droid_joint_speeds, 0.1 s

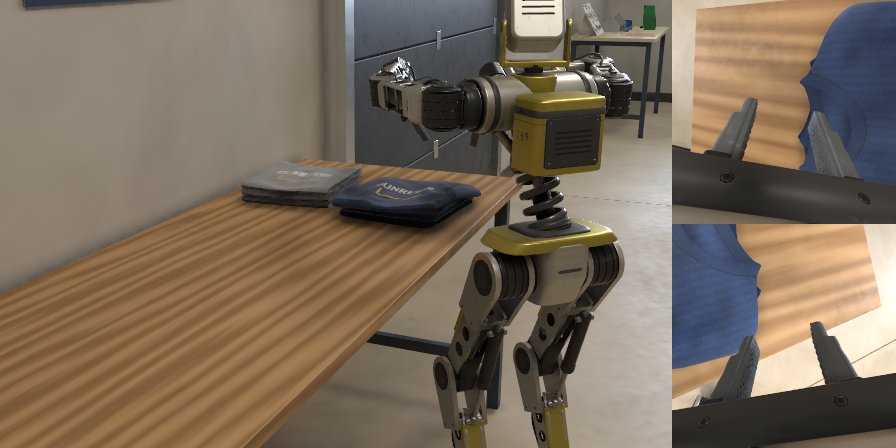R joints 94 34 -91 116 -117 92 40, 469 -108 993, 50 -10 -86, 56 -72 41, 50. L joints 90 5 -83 37 -68 79 -116, 594 -17 993, -4 -51 -86, -56 72 -41, 50. Torso joints 403. Base. Camera -1638 1088 1457, 90 -33 -29, -34 -94 -1

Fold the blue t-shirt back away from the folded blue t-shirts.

[-0.01, -0.06, -0.04, -0.11, 0.02, -0.04, -0.28, 0.57, -0.03, 0.07, -0.03, 0.09, -0.02, -0.11, 0.33, 0.60, 0.000, 0.000, 0.000, 0.00]
